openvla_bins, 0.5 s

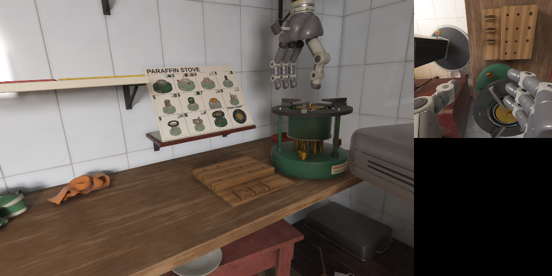R 268 -165 662, 6 96 26, -39 -21 90, 90, tips 0 -58 176, 30 55 178, 0 55 178, -30 55 178. Base. Camera 355, -6 -97 -25

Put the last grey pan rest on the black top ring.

66 140 96 126 101 121 151 128 128 128 128 128 128 128 128 128 128 128 128 128 128 128
